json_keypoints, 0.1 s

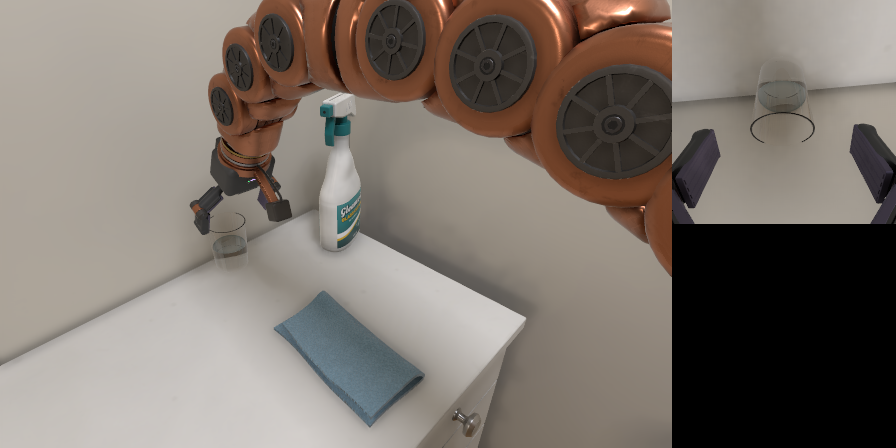R 621 542 976, 32 28 -91, -65 76 0, 96. Camera 42 389 1326, 84 0 -54, -1 -100 -1
{"arm": {"points": [582.5, 508.9, 1084.3, 658.6, 498.2, 975.4, 582.9, 586.1, 975.6]}}

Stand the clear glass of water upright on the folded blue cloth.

{"arm": {"points": [596.7, 518.4, 1078.9, 674.1, 508.7, 970.9, 598.4, 596.5, 970.9]}}
